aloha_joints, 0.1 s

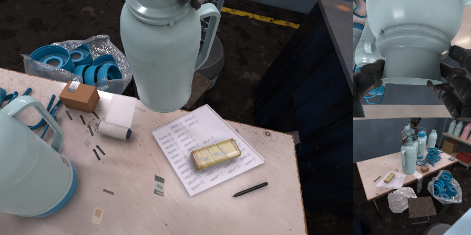R joints 26 29 35 89 -38 36 -54, 906 -41 1092, 56 -9 -82, 17 98 2, 73, tips 0 -48 175, 30 62 178, 0 48 178, -30 37 178. Torso joints 405. Camera 1232 33 1237, -52 0 -85, -19 97 12
[0.457, 0.511, 0.610, 1.562, -0.666, 0.623, -0.943, 0.48, 0.000, -0.048, 0.175, 0.030, 0.062, 0.178, 0.000, 0.048, 0.178, -0.030, 0.037, 0.178, 0.405]

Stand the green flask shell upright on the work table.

[0.466, 0.612, 0.641, 1.460, -0.658, 0.552, -1.104, 0.38, 0.000, -0.027, 0.172, 0.030, 0.048, 0.178, 0.000, 0.037, 0.177, -0.030, 0.027, 0.176, 0.405]
